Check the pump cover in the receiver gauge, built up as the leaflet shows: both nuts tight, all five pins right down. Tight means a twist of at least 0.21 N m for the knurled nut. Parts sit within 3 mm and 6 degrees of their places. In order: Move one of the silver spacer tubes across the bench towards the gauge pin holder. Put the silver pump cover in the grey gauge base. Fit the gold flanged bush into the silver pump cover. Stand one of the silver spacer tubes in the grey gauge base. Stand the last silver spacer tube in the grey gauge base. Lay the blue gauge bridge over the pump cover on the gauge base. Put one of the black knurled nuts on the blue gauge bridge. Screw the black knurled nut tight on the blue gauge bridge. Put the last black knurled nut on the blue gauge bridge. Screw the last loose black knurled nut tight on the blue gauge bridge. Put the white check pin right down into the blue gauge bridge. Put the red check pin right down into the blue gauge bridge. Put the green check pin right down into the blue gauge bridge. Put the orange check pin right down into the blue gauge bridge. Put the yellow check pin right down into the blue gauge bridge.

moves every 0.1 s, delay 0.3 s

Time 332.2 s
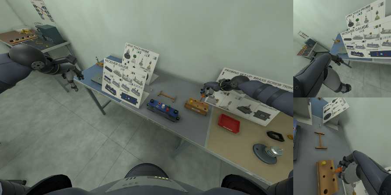C550 R598629367500600501470499595005t514535624i525557626m506554624r490540558l479540553e631562271 L409587349500600500518500402073t515497625i524409626m506409626r490460566l479461559e365556262 E500550

R445500499500506501500e483506527
R445500499500506500500i496484493r500502499l500501500e480507529
R444499500500506500500
R444499500500506500500
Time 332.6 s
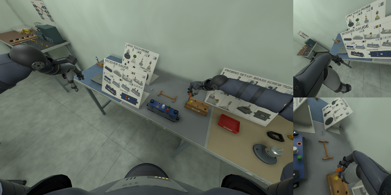C550 R574629366500600500478500597005t514536624i525558626m506554624r490541557l478541551e627563279 L409588349500600500518500402073t515497625i524409626m506409626r490460566l479461559e365556261 E500550

R444500500500506500500
R445501500500505500500
R450506499500506500500m500497499e465509528
R457510499500506500500
